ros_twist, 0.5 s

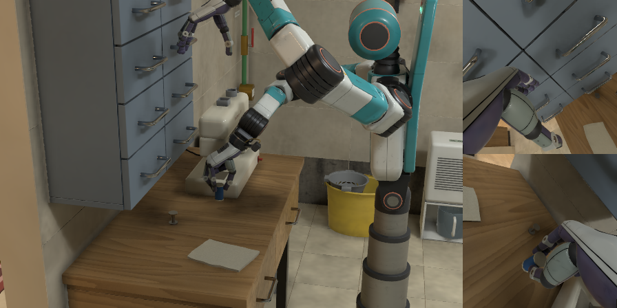R 513 50 102, 1 0 -100, 91 41 1, 20, tips 15 29 122, 24 63 123, 7 65 122, -8 28 66, -17 31 57. L 483 278 570, 0 0 -100, -100 0 0, 93, tips 15 10 122, 21 -103 119, 4 -105 123, -13 -106 119, -28 -102 98. Camera 34 1845 905, 22 -91 -35, -97 -24 0

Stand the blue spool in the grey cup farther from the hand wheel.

right_twist: {linear: {x: -0.098, y: -0.114, z: 0.181}, angular: {x: 0.00, y: 0.01, z: -0.34}}
right_gripper: {position: 0.005}
right_thumb: {thumb_x: 0.000, thumb_y: 0.000, thumb_z: 0.000}
right_index: {index_x: 0.000, index_y: 0.000, index_z: 0.000}
right_middle: {middle_x: 0.000, middle_y: 0.000, middle_z: 0.000}
right_ring: {ring_x: 0.000, ring_y: 0.002, ring_z: -0.004}
right_little: {little_x: 0.000, little_y: 0.000, little_z: 0.000}
left_twist: {linear: {x: 0.000, y: 0.000, z: 0.000}, angular: {x: 0.00, y: 0.00, z: 0.00}}
left_gripper: {position: 0.093}
left_thumb: {thumb_x: 0.000, thumb_y: 0.000, thumb_z: 0.000}
left_index: {index_x: 0.000, index_y: 0.000, index_z: 0.000}
left_middle: {middle_x: 0.000, middle_y: 0.000, middle_z: 0.000}
left_ring: {ring_x: 0.000, ring_y: 0.000, ring_z: 0.000}
left_little: {little_x: 0.000, little_y: 0.000, little_z: 0.000}
